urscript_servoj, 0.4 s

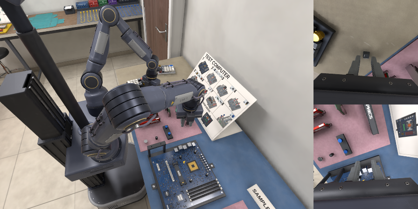R joints 8 26 20 98 -31 65 -49, 463 -198 132, 0 0 -100, 97 -25 0, 29. L joints 0 31 7 114 -22 48 59, 377 161 29, -16 -10 -98, 57 -82 -1, 28. Torso joints 505. Base. Camera 206 -588 770, 18 64 -74, 95 -30 -2
servoj([0.1310, 0.4491, 0.3512, 1.7085, -0.5471, 1.1404, -0.8568]) # right
rq_move(189) # right
servoj([0.0048, 0.5398, 0.1144, 1.9920, -0.3830, 0.8394, 1.0274]) # left
rq_move(191) # left
set_torso([0.505])
set_base([0.000, 0.000, 0.0000])

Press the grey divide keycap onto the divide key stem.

servoj([0.1312, 0.4499, 0.3513, 1.7075, -0.5468, 1.1409, -0.8572]) # right
servoj([0.0126, 0.5721, 0.1027, 1.9988, -0.3939, 0.7924, 1.0257]) # left
set_base([0.000, 0.000, -0.0001])
